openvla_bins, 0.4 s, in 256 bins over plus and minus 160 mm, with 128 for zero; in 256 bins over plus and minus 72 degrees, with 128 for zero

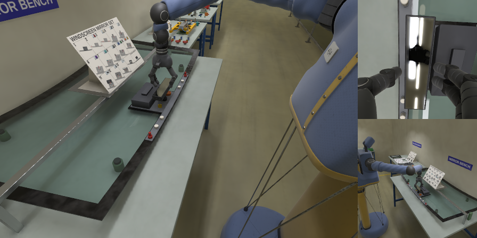R -89 -204 1113, -1 77 64, -96 -18 21, 63, tips 0 -44 177, 15 42 178, -15 42 178. Base. Camera 701, 0 -78 -63

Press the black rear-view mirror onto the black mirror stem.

149 91 90 128 128 128 106 128 128 128 128 128 128 128 128 128 128 128 128
